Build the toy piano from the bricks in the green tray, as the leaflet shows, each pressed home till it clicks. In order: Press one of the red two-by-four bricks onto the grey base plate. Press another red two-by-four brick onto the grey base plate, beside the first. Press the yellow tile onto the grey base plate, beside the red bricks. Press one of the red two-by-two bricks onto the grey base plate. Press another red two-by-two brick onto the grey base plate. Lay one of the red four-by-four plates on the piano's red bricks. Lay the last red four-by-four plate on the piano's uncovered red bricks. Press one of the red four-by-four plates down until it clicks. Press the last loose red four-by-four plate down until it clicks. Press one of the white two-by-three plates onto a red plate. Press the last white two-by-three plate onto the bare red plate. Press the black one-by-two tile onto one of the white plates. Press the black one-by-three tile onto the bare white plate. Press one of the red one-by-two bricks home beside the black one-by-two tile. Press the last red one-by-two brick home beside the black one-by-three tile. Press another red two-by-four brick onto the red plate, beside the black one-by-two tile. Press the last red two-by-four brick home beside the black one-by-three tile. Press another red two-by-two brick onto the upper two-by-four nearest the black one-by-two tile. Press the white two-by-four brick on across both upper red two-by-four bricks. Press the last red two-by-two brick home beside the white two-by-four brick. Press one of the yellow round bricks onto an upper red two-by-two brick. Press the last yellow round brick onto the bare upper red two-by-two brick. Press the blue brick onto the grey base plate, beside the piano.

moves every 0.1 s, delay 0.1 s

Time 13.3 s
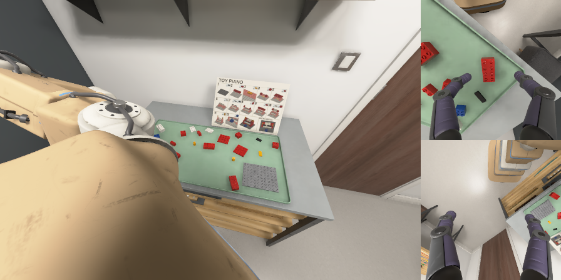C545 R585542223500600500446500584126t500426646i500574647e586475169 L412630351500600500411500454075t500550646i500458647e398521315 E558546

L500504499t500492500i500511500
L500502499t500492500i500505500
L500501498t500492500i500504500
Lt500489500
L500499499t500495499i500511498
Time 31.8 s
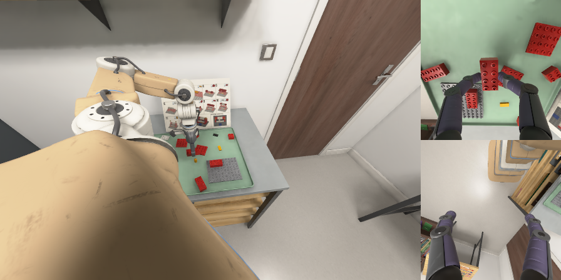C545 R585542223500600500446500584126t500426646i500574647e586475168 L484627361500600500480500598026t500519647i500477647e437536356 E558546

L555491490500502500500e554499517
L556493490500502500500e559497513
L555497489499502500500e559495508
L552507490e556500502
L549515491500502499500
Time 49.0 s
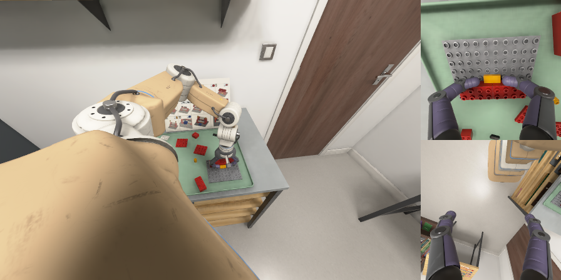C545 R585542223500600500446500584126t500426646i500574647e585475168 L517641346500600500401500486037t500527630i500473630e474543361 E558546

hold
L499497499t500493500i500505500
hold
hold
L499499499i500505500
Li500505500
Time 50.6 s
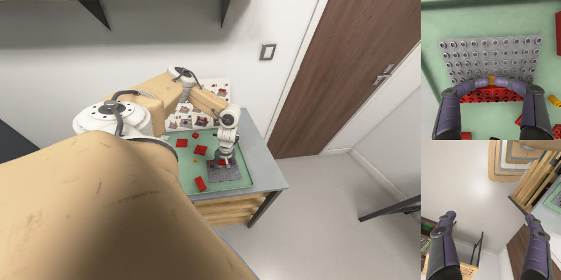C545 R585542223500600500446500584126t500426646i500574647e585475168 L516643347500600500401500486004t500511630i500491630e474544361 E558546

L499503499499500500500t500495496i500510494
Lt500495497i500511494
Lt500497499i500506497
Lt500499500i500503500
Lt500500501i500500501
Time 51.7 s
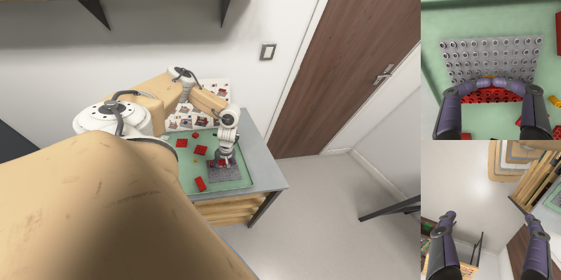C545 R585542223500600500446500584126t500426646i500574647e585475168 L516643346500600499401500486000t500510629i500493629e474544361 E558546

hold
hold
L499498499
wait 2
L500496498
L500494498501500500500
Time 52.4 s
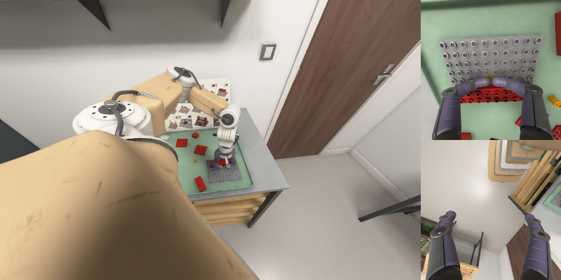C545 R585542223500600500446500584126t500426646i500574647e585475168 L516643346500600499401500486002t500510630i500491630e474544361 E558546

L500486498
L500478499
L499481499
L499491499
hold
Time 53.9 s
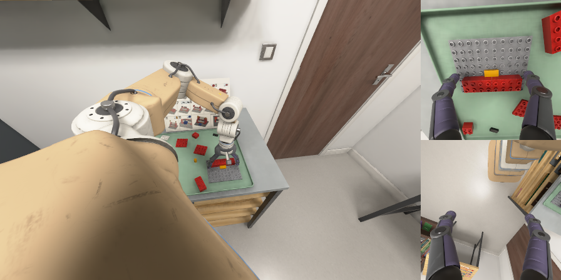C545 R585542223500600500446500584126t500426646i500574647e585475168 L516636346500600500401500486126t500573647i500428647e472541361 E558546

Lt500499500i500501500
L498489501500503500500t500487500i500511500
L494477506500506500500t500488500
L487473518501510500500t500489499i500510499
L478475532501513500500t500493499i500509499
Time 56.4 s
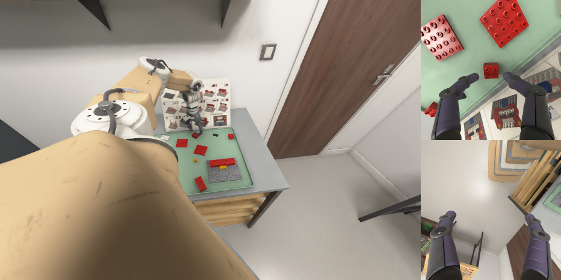C545 R585542223500600500446500584126t500426646i500574647e585475168 L477635404500600501419500559045t500531646i500469646e454538361 E558546

hold
hold
L500504499499500500500
L501510499
L501511499
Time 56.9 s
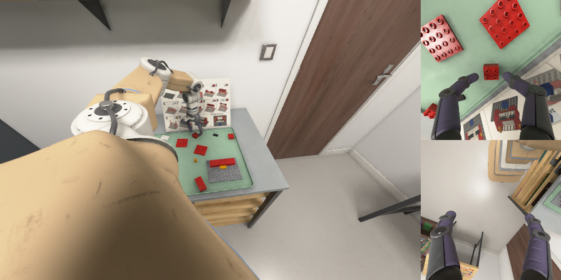C545 R585542223500600500446500584126t500426646i500574647e586475168 L477638404500600500419500559045t500531646i500469646e456540361 E558546

L500509499500500500500
L499506498
L500503498
hold
hold
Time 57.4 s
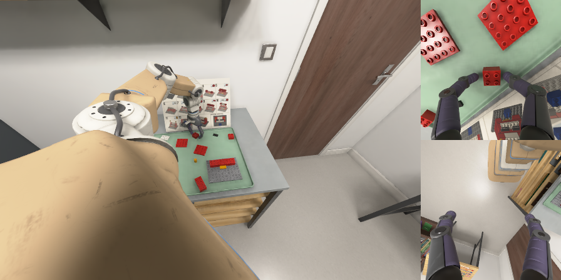C545 R585542223500600500446500584126t500426646i500574647e585475168 L477641404500600500419500559045t500531646i500469646e458542361 E558546

hold
hold
hold
L499497499
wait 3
Lt500495500i500505500
hold
Lt500495500
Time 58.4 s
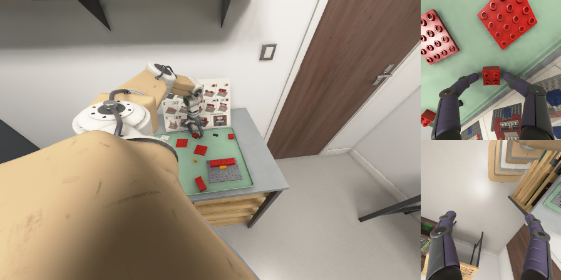C545 R585542223500600500446500584126t500426646i500574647e585475168 L477641404500600500419500559039t500528646i500472646e458542361 E558546

Lt500495500i500505500
Lt500495500i500504500
Lt500495500i500504500
Lt500495500i500504500
Lt500495500i500505500
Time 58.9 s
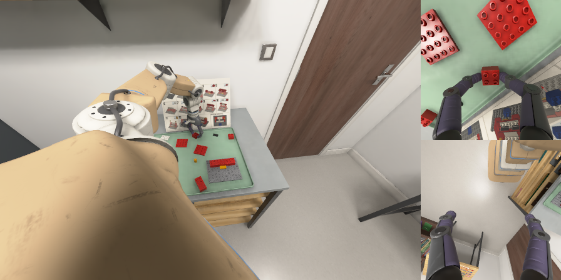C545 R585542223500600500446500584126t500426646i500574647e586475168 L477641404500600500419500559028t500522646i500477646e458542361 E558546

Lt500495500
L500498498t500494500i500505500
L500495498t500494500i500506500
L499490498t500498499
L499485498t500496498i500506498
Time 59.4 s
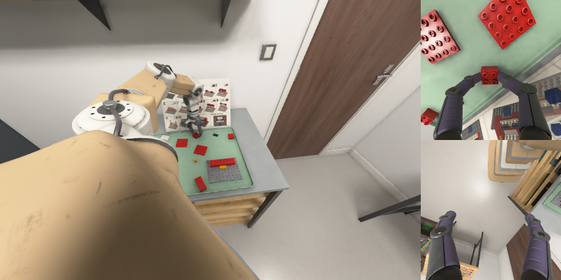C545 R585542223500600500446500584126t500426646i500574647e585475168 L477639404500600500419500559023t500518647i500479648e457541361 E558546

L500480498t500492497i500512496
L500482498t500488496i500515494
hold
Lt500489496
hold
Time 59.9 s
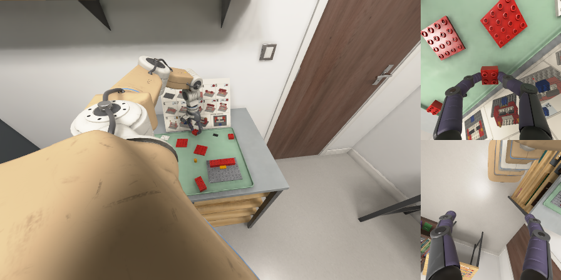C545 R585542223500600500446500584126t500426646i500574647e586475168 L477634404500600500419500559025t500519647i500478648e455538361 E558546

Li500517494
L502497492500498500500
L508496480500495500500
L513493466500491500500
L517489455499487500500
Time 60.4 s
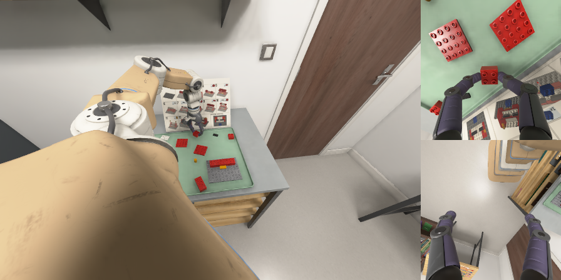C545 R585542223500600500446500584126t500426646i500574647e585475168 L482632394500600500414500551026t500519647i500476648e450537360 E558546

L520487450499485499500
L521486449499485499500e491494498
L521486449499485500500
L521486448499485500500
L521489448499485499500
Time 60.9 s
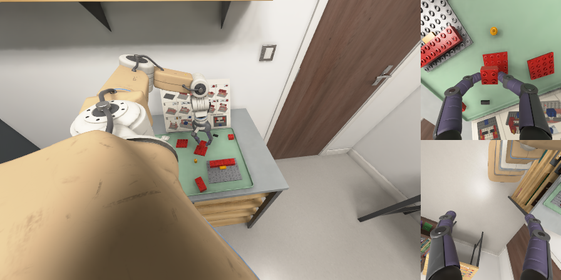C545 R585543223500600500446500584126t500426646i500574647e586476168 L492627370500600500404500528026t500519647i500476648e445535359 E558546

L521492447499485499500
L520500449498485500500e523500506
L519510451498485500500e531503506
L515518462499486499500e528508504
L509523476499486499500
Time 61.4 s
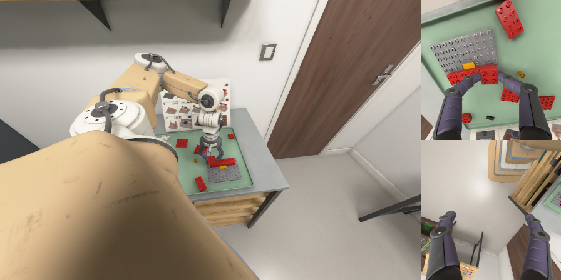C545 R585542223500600500446500584126t500426646i500574647e585475168 L503629345502600500400502501026t500519647i500476648e457536362 E558546

L503521488499487499500
L500514495499491499500
L500506498500495499500
L500502499500498500500
hold
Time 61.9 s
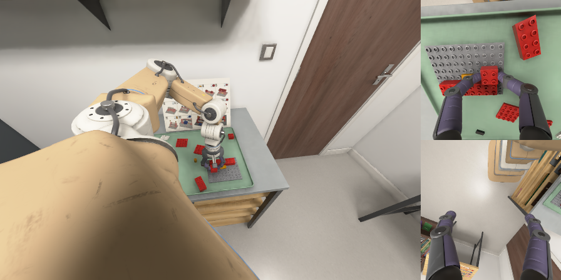C545 R585542223500600500446500584126t500426646i500574647e585475168 L504636342502600499401502486026t500519647i500476648e460540362 E558546

hold
L499498499
L499498500
L500499502
L500501502
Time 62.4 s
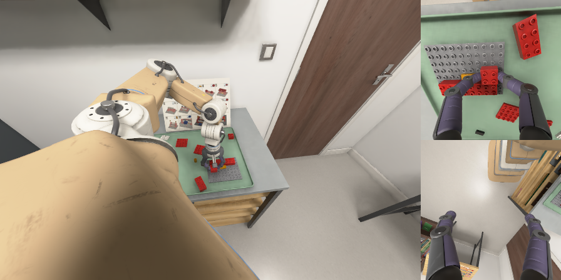C545 R585542223500600500446500584126t500426646i500574647e585475168 L504636343502600499401502486026t500519647i500476648e460540362 E558546

L499502501
L499501499
L500501499
L500501499
L499501499
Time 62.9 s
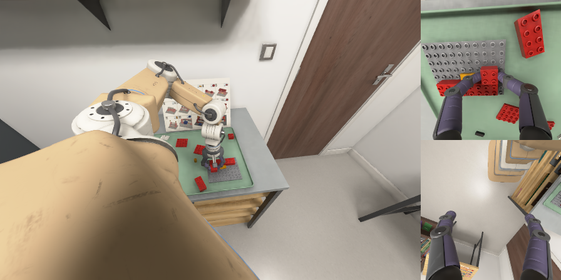C545 R585542223500600500446500584126t500426646i500574647e585475168 L504638344502600499401502486021t500517646i500480647e460541362 E558546

L499501498
hold
L500500499
hold
hold
hold
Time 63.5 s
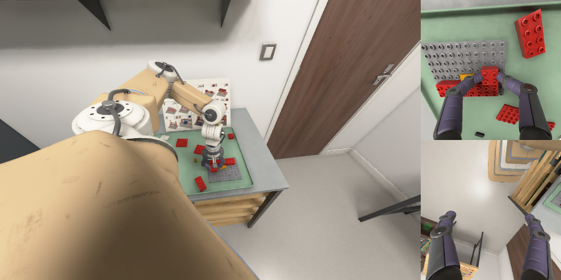C545 R585542223500600500446500584126t500426646i500574647e585475168 L504638344502600499401502486021t500517646i500480646e460541362 E558546

L500499499
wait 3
Lt500493497i500512496
Lt500498499i500505499
L499500499t500503500i500498500
Lt500510500i500491500
Li500493500
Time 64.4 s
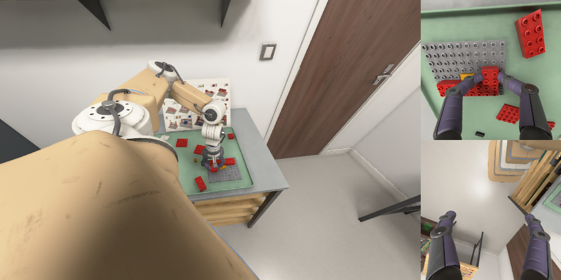C545 R585542223500600500446500584126t500426646i500574647e585475168 L504638344502600499401502486026t500520646i500478646e460541362 E558546

hold
hold
hold
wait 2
L500498499
L500494499
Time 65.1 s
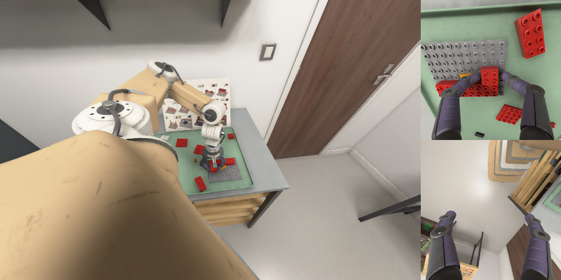C545 R585542223500600500446500584126t500426646i500574647e585475168 L504638344502600499401502486039t500528646i500472646e460541362 E558546

L500489499
L500487498
L502487497501500502500
L510490497
L518496496
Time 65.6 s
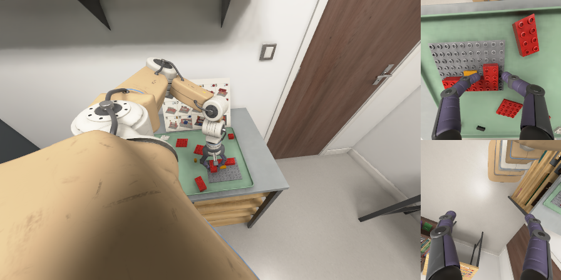C545 R585542223500600500446500584126t500426646i500574647e585475168 L506633343501600500401501486039t500528646i500472646e462539362 E558546

L518499496
L512500496
L506502498
L501504499
L500505499
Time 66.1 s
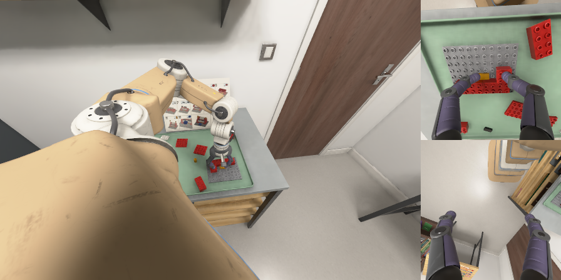C545 R585542223500600500446500584126t500426646i500574647e585475168 L511634343500600500401500486039t500528646i500472646e469540362 E558546

L500506498
L499506499
L499506500
hold
L499504499
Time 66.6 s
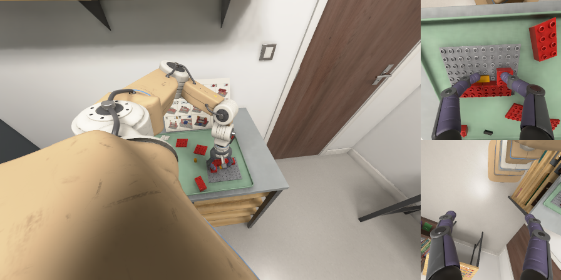C545 R585542223500600500446500584126t500426646i500574647e585475169 L512636343500600500401500486037t500526645i500472646e470541362 E558546

hold
hold
L499496499
L498487499t500502502
L498479499t500502501
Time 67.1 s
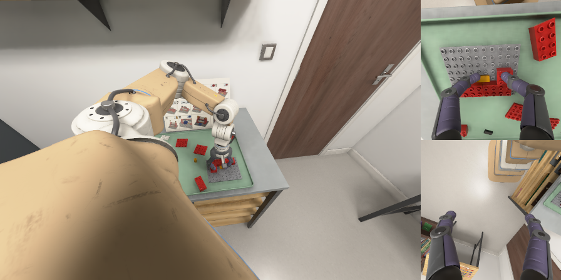C545 R585542223500600500446500584126t500426646i500574647e585475168 L511634342500600500401500486039t500528646i500472646e469540362 E558546

L499476499t500500501
L499483499t500499500
L500493499
hold
hold
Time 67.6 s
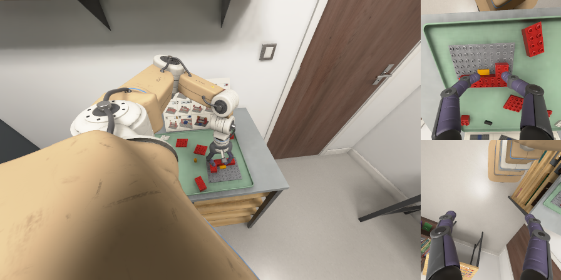C545 R585542223500600500446500584126t500426646i500574647e585475168 L511628343501600500401501486039t500528646i500472646e467537362 E558546

hold
hold
L486499502500499500500t500504499i500497500
L472499507500497500500
L460499511500496500500t500503500
L452499514500496500500
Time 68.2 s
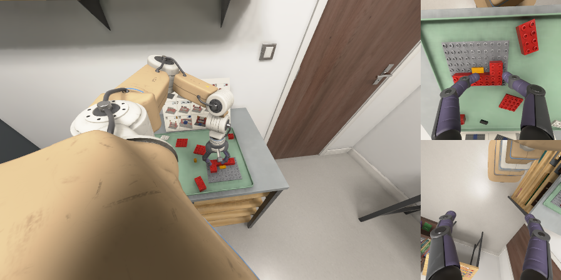C545 R585542223500600500446500584126t500426646i500574647e585475168 L503628345501600500401501483044t500531646i500470646e455537361 E558546

L448500515500495500500
L448500515500494500500
L448499515500495501500
L450499515501495501500
L449500515501495500500e456498471
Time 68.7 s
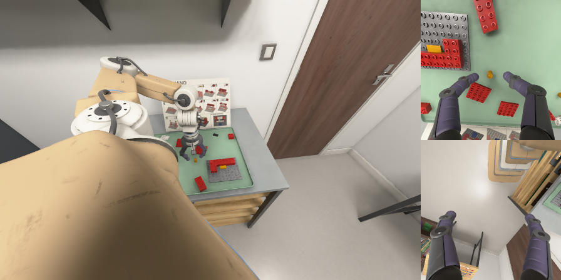C545 R585542223500600500446500584126t500426646i500574647e586475168 L473628354501600500404501473045t500531646i500470646e426535350 E558546

L449500515500495500500e461500469
L448500516500495501500e467500469
L448500515500494501500
L449500515501494501500
L448500515501495500500
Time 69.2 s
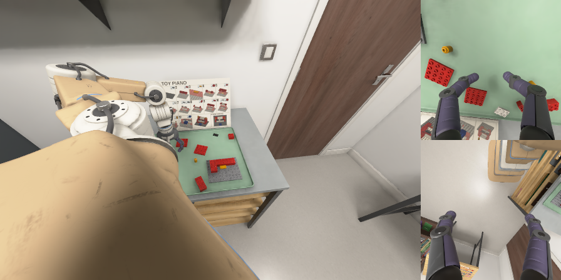C545 R585542223500600500446500584126t500426646i500574647e586475168 L448629362501600499407500464045t500531646i500470646e408534334 E558546

L449500515501495500500
L449501515501495501500e491498487
L449502515500495501500e494502492
L450502515500495501500
L449503515501495501500
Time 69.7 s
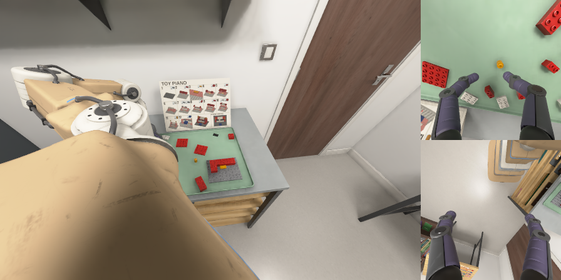C545 R585542223500600500446500584126t500426646i500574647e586475168 L420631371501600499410500455045t500531646i500470646e404533328 E558546

L452504514501495501500
L459504511501495501500
L468505509501495501500
L480505505500496501500
L490504503500497501500
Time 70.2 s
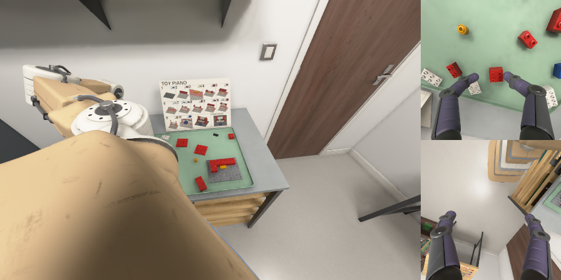C545 R585542223500600500446500584126t500426646i500574647e586475168 L398634377501600500415500447045t500531646i500469646e407534332 E558546

L496502501
L499500499
hold
hold
L500504499501500500500
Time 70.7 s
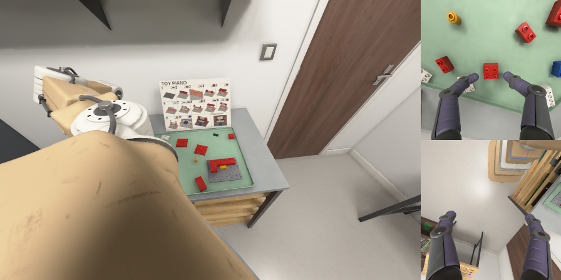C545 R585542223500600500446500584126t500426646i500574647e586475168 L396635378500600500416500446045t500531646i500469646e407535333 E558546

L501509499
L501510499
L500508499
L500505498
L500503498
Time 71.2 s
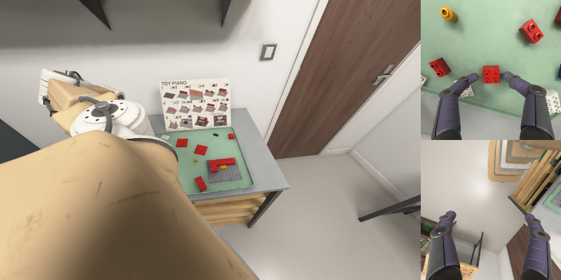C545 R585542223500600500446500584126t500426646i500574647e586475168 L397640378500600500416500446045t500531646i500469646e408538334 E558546

hold
hold
hold
Lt500495500i500505500
hold
Lt500495500
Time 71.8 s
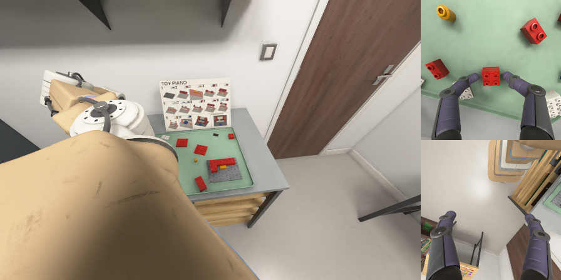C545 R585542223500600500446500584126t500426646i500574647e586475168 L397641378500600500416500446039t500528646i500472646e408538334 E558546

Lt500495500i500505500
Lt500495500i500505500
Lt500495500
Lt500495500i500505500
Lt500494500i500505500
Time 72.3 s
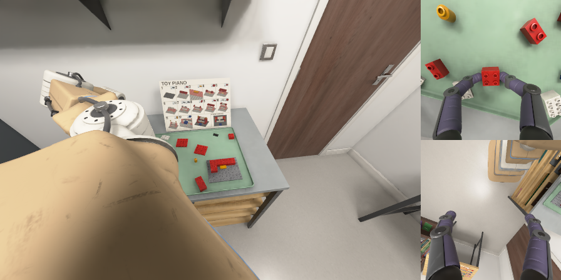C545 R585542223500600500446500584126t500426646i500574647e586475168 L397641378500600500416500446028t500522646i500478647e408538334 E558546

L500498499t500494500
L500498499t500494500i500505500
L500495499t500497499i500503499
L500490499t500494497i500509497
L500484498t500491496i500515495
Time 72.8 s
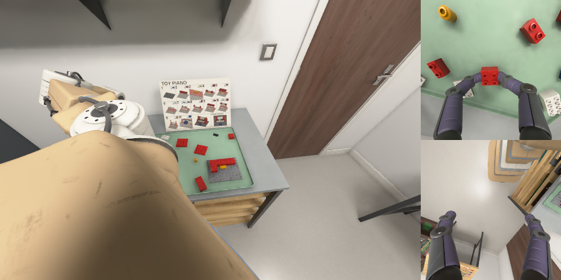C545 R585542223500600500446500584126t500426646i500574647e586475168 L397639378500600500416500446022t500518647i500479647e408537333 E558546

L500480498t500490496
L499483498i500515495
L500491498
L500497499
hold
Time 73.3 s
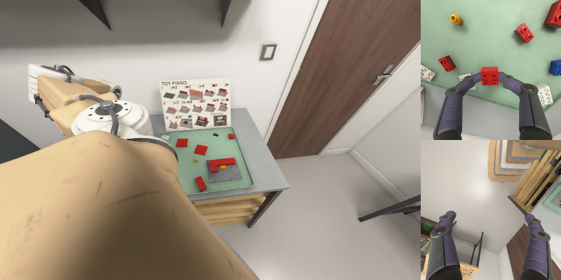C545 R585542223500600500446500584126t500426646i500574647e586475168 L397633378500600500416500446024t500519646i500478647e406534332 E558546

hold
hold
L514494495500501499500
L528489491500503499500
L541488488500504500500
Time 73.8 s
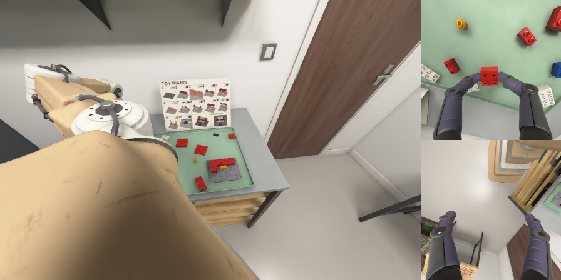C545 R585542223500600500446500584126t500426646i500574647e586475168 L403631376500600500415501448026t500519647i500477647e405532330 E558546

L550489486500504500500e494500493
L554489485500504499500
L555490484500505499500
L555491485500505499500
L555492485500505499500e513496517
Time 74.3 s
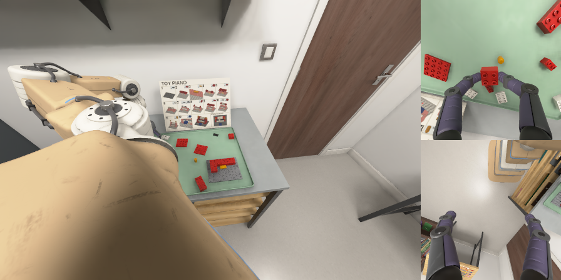C545 R585542223500600500446500584126t500426646i500574647e586475168 L431626370500600501411501455026t500519647i500477648e405532329 E558546

L556492484499505499500
L556493484499505499500
L555494485499505499500
L554494485499505499500
L556495484500504499500
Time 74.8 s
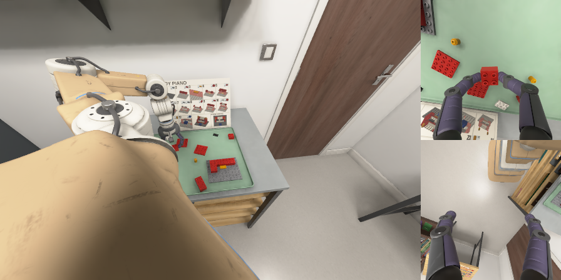C545 R585542223500600500446500584126t500426646i500574647e586475168 L462624362501600501407501464026t500519647i500477648e417533343 E558546

L556496484500504499500
L555497484499505499500
L554498485499505499500
L556499484500505499500
L556501484500505499500
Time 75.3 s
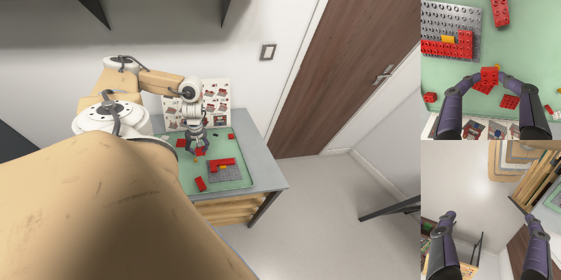C545 R585542223500600500446500584126t500426646i500574647e585475168 L492623355502600500404502472026t500519647i500477648e442536358 E558546

L555503484500505499500e560499513
L555506484500505499500e563492508
L553510486501505499500e562497501
L549515487500505499500e556506496
L538519489500505499500t500489497i500518494
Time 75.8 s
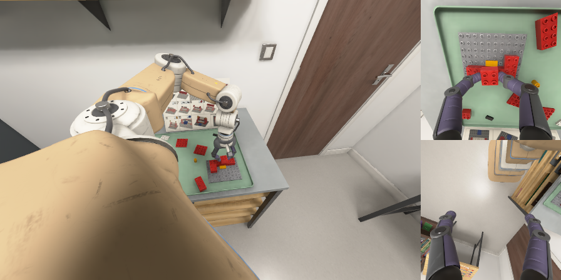C545 R585543223500600500446500584126t500426646i500574647e585475168 L521629347502600500402502481026t500519647i500477648e474537361 E558546

L522519493500504499500
L510514496500503499500
L503510498500502499500
hold
L499501499
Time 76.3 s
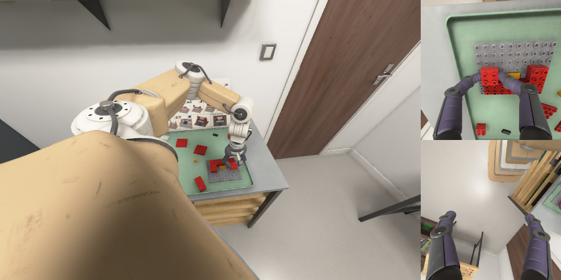C545 R585542223500600500446500584126t500426646i500574647e585475168 L528636346502600500401502486026t500520647i500477647e482541360 E558546

L499499499
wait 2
L499499500501500500500
L498501502501500501500
L499502501
L499502500
